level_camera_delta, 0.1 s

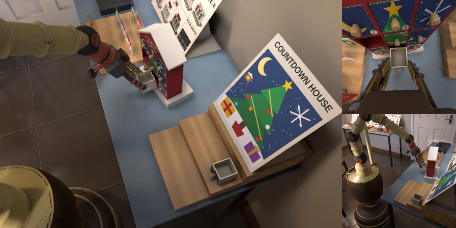R -121 764 602, 43 88 20, 42 0 -91, 51. Base. Camera 1639, 0 86 51, 100 0 0

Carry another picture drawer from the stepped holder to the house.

R506502506500499500490 B500500500
